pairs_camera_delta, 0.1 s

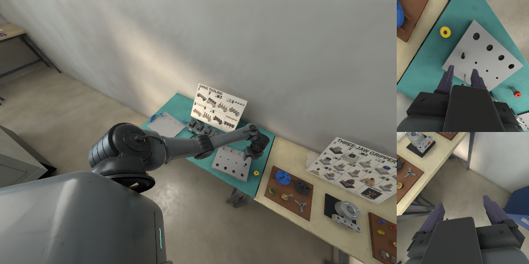R 431 613 424, 62 41 67, 20 74 -64, 94. L 326 170 861, 1 56 83, -100 3 -1, 43. Base. Head 76 56. Camera 1801, 0 -56 -83

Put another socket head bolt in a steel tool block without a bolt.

R: position x=+0 y=+0 z=+1 rotation rx=+0.0 ry=+0.0 rz=+0.0 | L: position x=+5 y=+20 z=+7 rotation rx=-0.5 ry=-2.9 rz=-3.4 | base forward=+0 left=+0 turn_left=+0.0
